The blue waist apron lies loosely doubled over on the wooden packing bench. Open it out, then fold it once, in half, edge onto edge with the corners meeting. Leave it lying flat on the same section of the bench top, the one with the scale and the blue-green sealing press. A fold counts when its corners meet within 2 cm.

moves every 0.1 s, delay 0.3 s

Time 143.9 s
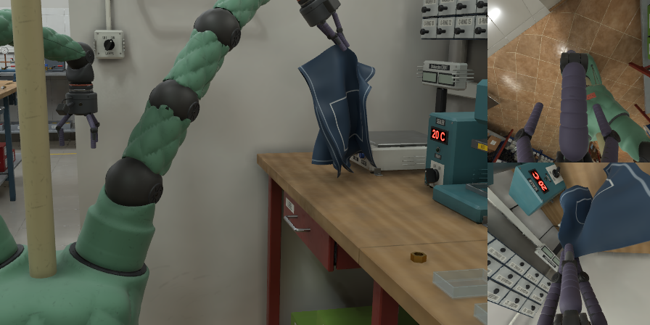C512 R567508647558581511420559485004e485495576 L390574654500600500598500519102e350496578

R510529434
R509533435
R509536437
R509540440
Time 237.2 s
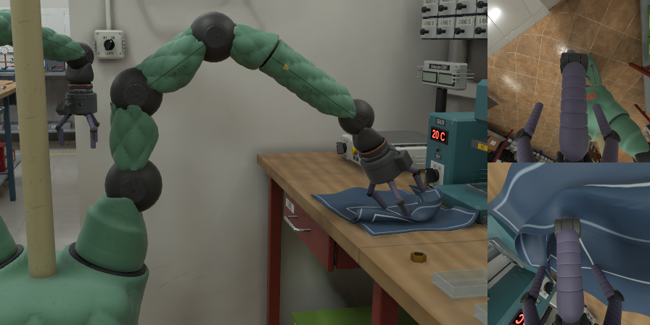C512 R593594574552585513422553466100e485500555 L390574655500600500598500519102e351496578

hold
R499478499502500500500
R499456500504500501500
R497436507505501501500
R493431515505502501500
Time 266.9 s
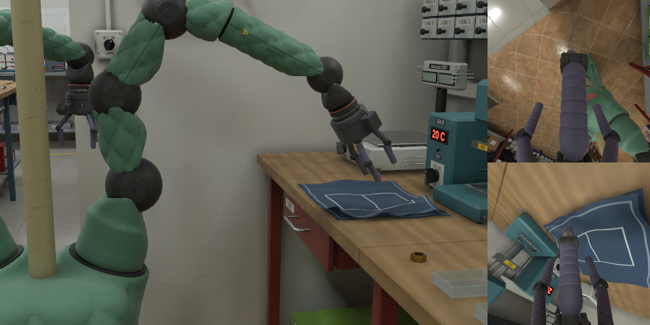C512 R571573570552585510417553484049e458489550 L390574655500600500598500519102e351496578

R471533491
R484529494
R494522496
R498517497
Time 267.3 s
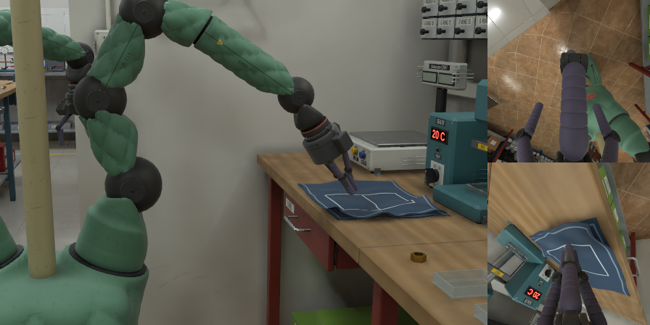C512 R557584566553584510417554484002e450489550 L390574655500600500598500519102e351496579

R499512498
R499509498
hold
hold
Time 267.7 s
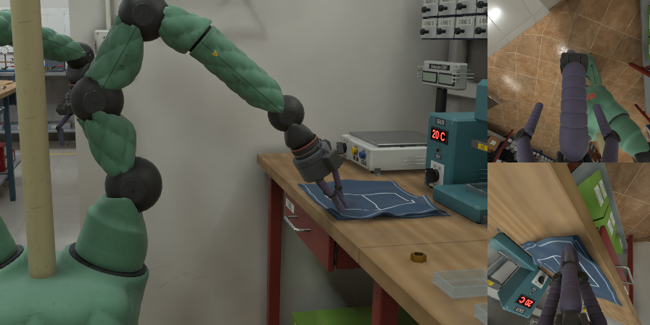C512 R555592565552585510417553484002e452490550 L390574655500600500598500519102e351496579

hold
hold
R506483502
R515468507
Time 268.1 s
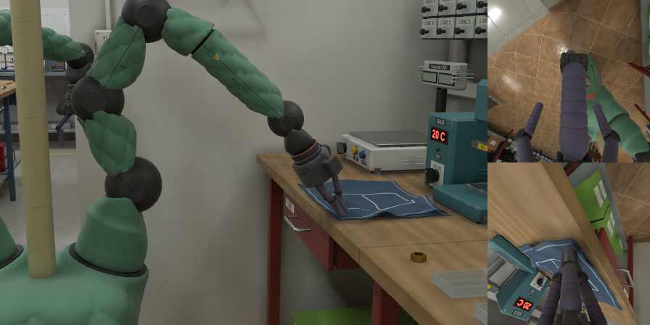C512 R555594565553584510417554484002e453491550 L390574655500600500598500519102e351496579

R531461514
R543466520
R552477525
R557484527
R558490528
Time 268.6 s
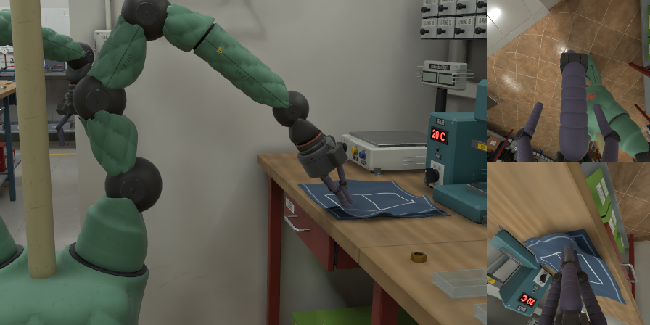C512 R560585568552585510417553484002e456489550 L390574655500600500598500519102e351496579

R558494528
R558499529501500499500
R558502529
R559505528
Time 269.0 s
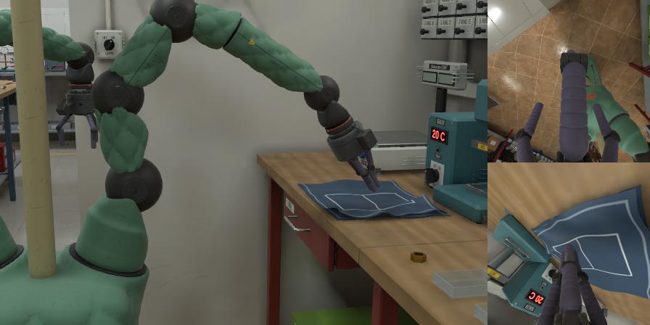C512 R579581577552585510416553484002e473492553 L390574655500600500598500519102e351496578

R555507526
R540505519
hold
hold
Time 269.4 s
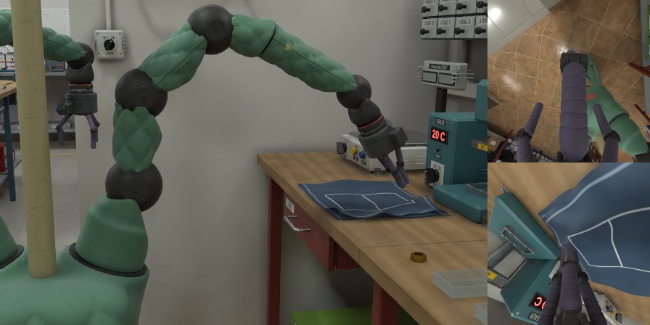C512 R598582587552585510416552484002e490500558 L390574655500600500598500519102e350496578

hold
hold
hold
R500499499
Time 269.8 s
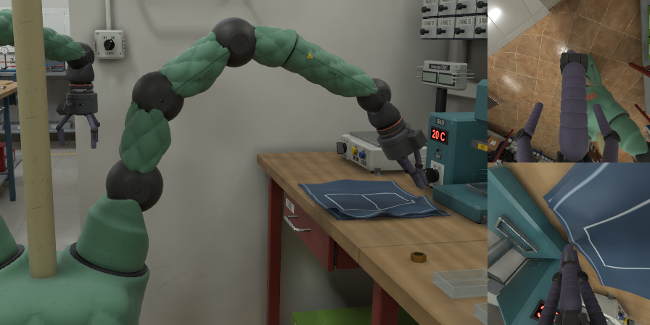C512 R605583591552585510417553484002e495502559 L390574655500600500598500519102e350496578

R500500499
R500508498
R500516497
R500520495
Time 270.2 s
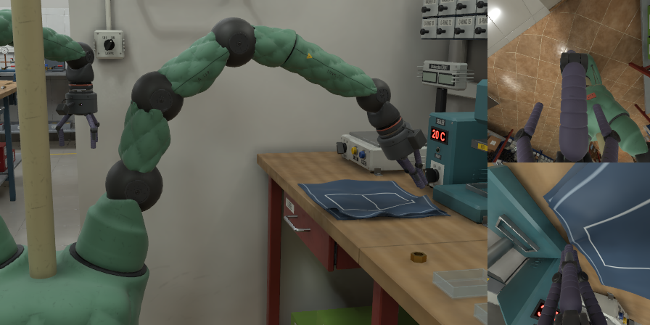C512 R606584591552585510417553484002e495503560 L390574655500600500598500519102e350496578

R500517494
R500513493
R500510493
R500508493
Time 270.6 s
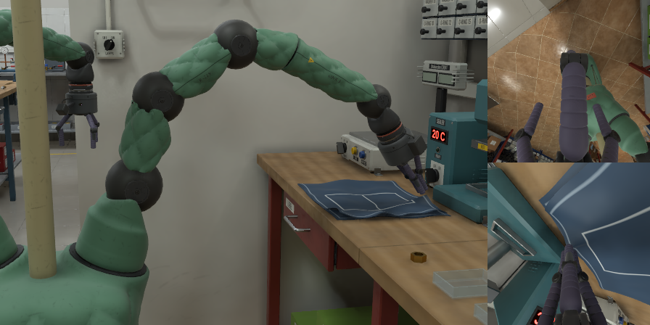C512 R606589590552585510417553484002e496504560 L390574655500600500598500519102e350496578

R500506493
R500504494
R500503496
hold
